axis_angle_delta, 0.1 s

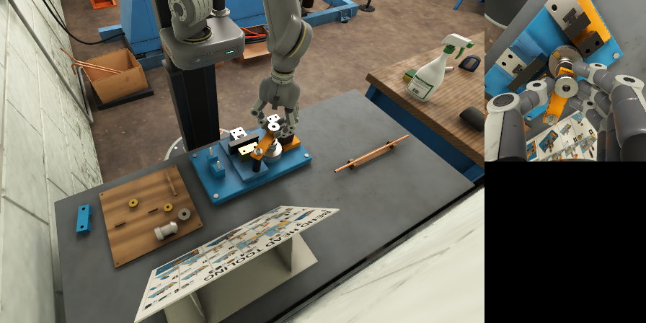R 531 69 172, 0 1 -100, 69 72 0, 32, tips 0 -27 176, 30 18 176, 0 28 178, -30 18 176. Base. Camera 967 -287 729, -51 29 -81, 47 88 2

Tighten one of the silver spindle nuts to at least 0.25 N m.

position: 0.2 0.1 0.1; rotation: -0.01 -0.01 -1.00 27.2; gripper: 1.8; thumb: 0.0 0.8 -0.3; index: 0.0 0.3 0.1; middle: 0.0 -1.0 -0.2; ring: 0.0 0.3 0.1
base: 0.0 0.0 0.0
